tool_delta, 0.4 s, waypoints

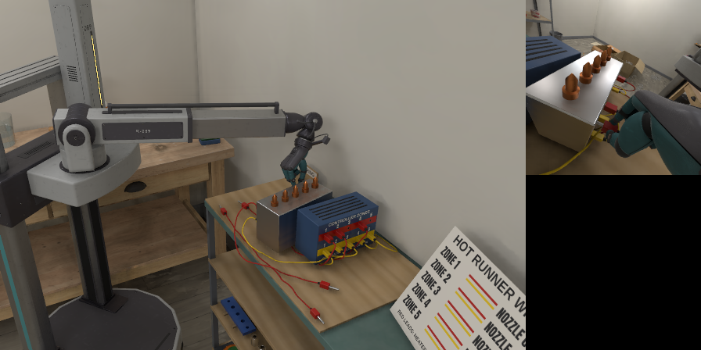R 135 914 1583, 18 96 -21, -81 3 -59, 0, tips 13 42 120, 15 64 122, 7 32 70, -8 29 64, -17 31 56. Base. Camera 1884, 1 48 88, 100 -1 0

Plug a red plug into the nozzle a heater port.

R505499500500500500500t512536475i510454476m500500500r500500499l500500501 B500500500
